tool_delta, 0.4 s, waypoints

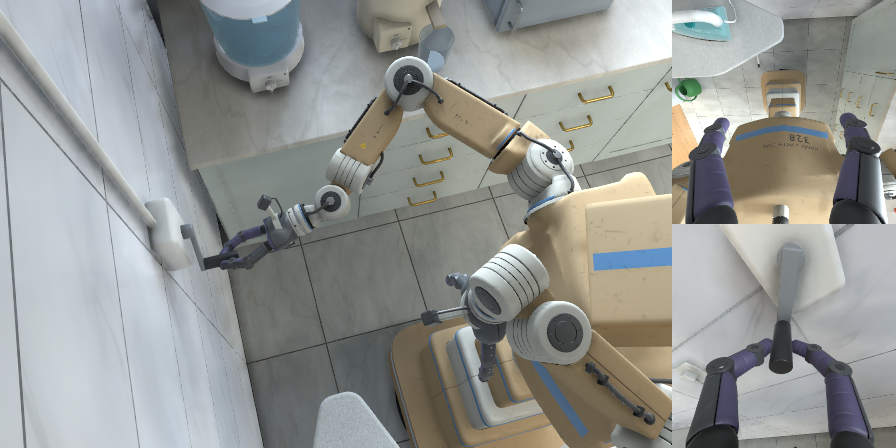R -214 1151 381, -89 22 -40, -22 57 80, 17, tips 0 -19 145, 0 14 146. L 197 910 194, 0 100 0, -25 0 97, 126, tips 0 75 146, 0 -74 147. Camera 2287, 0 93 37, 100 0 0

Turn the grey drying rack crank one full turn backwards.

R514545494482500441485t500525488i500467481 L500502500500500500500
